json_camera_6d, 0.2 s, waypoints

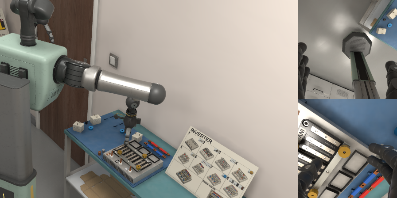R -118 214 1883, -13 85 51, 11 -50 86, 77, tips 0 -53 146, 23 43 147, 0 42 147, -23 103 129. L -614 -350 1864, -14 86 49, 94 28 -22, 126, tips 0 76 145, 23 -74 147, 0 -74 147, -23 -74 147. Base. Camera 1239, 14 -86 -49
{"right": {"position": [-0.118, 0.214, 1.883], "rotation": [-0.985, -0.171, 0.025, 0.109, -0.500, 0.859], "gripper": 0.077, "thumb": [0.000, -0.053, 0.146], "index": [0.023, 0.043, 0.147], "middle": [0.000, 0.042, 0.147], "ring": [-0.023, 0.103, 0.129]}, "left": {"position": [-0.614, -0.350, 1.864], "rotation": [0.326, -0.424, 0.845, 0.935, 0.276, -0.222], "gripper": 0.126, "thumb": [0.000, 0.076, 0.145], "index": [0.023, -0.074, 0.147], "middle": [0.000, -0.074, 0.147], "ring": [-0.023, -0.074, 0.147]}, "base": [0.000, 0.000, 0.000]}

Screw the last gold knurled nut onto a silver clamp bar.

{"right": {"position": [-0.117, 0.214, 1.884], "rotation": [-0.986, -0.066, -0.156, -0.100, -0.510, 0.854], "gripper": 0.059, "thumb": [0.000, -0.044, 0.146], "index": [0.023, 0.031, 0.147], "middle": [0.000, 0.031, 0.147], "ring": [-0.023, 0.103, 0.129]}, "left": {"position": [-0.614, -0.350, 1.864], "rotation": [0.326, -0.424, 0.845, 0.935, 0.276, -0.222], "gripper": 0.126, "thumb": [0.000, 0.076, 0.145], "index": [0.023, -0.074, 0.147], "middle": [0.000, -0.074, 0.147], "ring": [-0.023, -0.074, 0.147]}, "base": [0.000, 0.000, 0.000]}
